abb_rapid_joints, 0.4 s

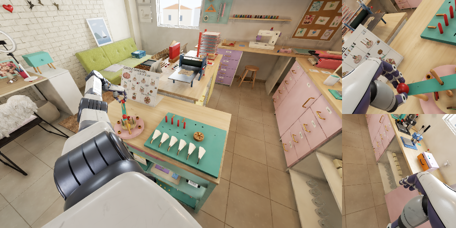R joints 102 40 -82 118 -112 102 -90, 514 -137 423, 0 0 -100, 96 -29 0, 96, tips 15 -12 123, 21 106 124, 4 106 125, -13 107 122, -28 104 102. L joints 8 69 49 27 66 -82 -75, 288 842 201, 0 0 -100, -100 0 0, 16, tips 15 -32 124, 24 -64 125, 5 -62 125, -11 -43 56, -22 -41 51. Torso joints 821. Head 51 42. Camera 103 64 720, 47 58 -67, 77 -63 0
T_ROB_R: MoveAbsJ [101.8,39.8,-82.0,118.2,-112.2,101.8,-89.7], vmax, fine, tool0;
T_ROB_R: g_MoveTo 96.0;
T_ROB_R: Set_thumb [15.0,-11.9,123.1];
T_ROB_R: Set_index [21.1,105.6,124.2];
T_ROB_R: Set_middle [4.0,106.2,125.3];
T_ROB_R: Set_ring [-12.5,106.7,121.6];
T_ROB_R: Set_little [-28.1,104.4,102.2];
T_ROB_L: MoveAbsJ [7.9,69.3,48.6,27.0,66.3,-81.9,-74.6], vmax, fine, tool0;
T_ROB_L: g_MoveTo 16.1;
T_ROB_L: Set_thumb [15.3,-32.3,123.8];
T_ROB_L: Set_index [23.8,-64.5,124.8];
T_ROB_L: Set_middle [5.3,-62.5,125.1];
T_ROB_L: Set_ring [-10.5,-42.7,55.6];
T_ROB_L: Set_little [-21.8,-41.4,50.6];
Set_torso [821.3];
Set_head [50.8,42.0];

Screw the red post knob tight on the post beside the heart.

T_ROB_L: MoveAbsJ [-0.7,64.6,56.0,39.0,63.7,-79.3,-61.5], vmax, fine, tool0;
T_ROB_L: g_MoveTo 18.6;
T_ROB_L: Set_thumb [15.3,-29.9,123.8];
T_ROB_L: Set_index [23.8,-66.5,124.8];
T_ROB_L: Set_middle [5.2,-64.5,125.0];
T_ROB_L: Set_ring [-10.2,-42.6,55.5];
T_ROB_L: Set_little [-21.0,-40.5,51.4];
